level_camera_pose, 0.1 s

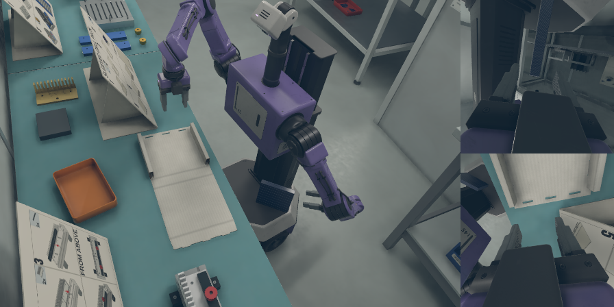R -108 851 951, 0 100 0, -93 0 -37, 61. L 501 1422 992, -90 31 32, -34 0 -94, 61. Base. Camera 1820, 7 75 66, 100 -10 0
R473713488500600500407500463061 L625856498410531532466500406061 B500500500

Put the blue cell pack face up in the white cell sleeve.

L625858498
